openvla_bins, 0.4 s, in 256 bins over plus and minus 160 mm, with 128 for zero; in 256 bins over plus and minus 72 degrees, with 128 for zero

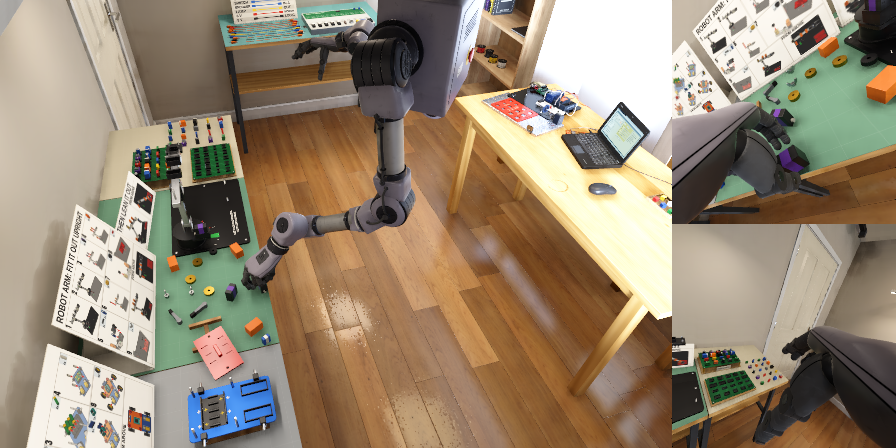R -96 -544 1592, -50 67 55, -72 -67 16, 96, tips 15 -12 123, 26 105 124, 5 106 125, -16 106 122, -40 102 103. L -227 171 1402, 0 73 69, 89 -32 34, 42, tips 15 -19 124, 23 -75 125, 5 -76 125, -11 -40 66, -27 -38 59. Base. Camera 1947, 0 -73 -69

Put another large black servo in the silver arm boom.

128 128 128 128 128 128 255 128 128 128 128 128 128 128 128 128 128 128 128 128 128 128 128 130 130 128 128 128 66 128 125 128 128 132 128 128 131 128 128 128 128 128 128 128 128 128 128
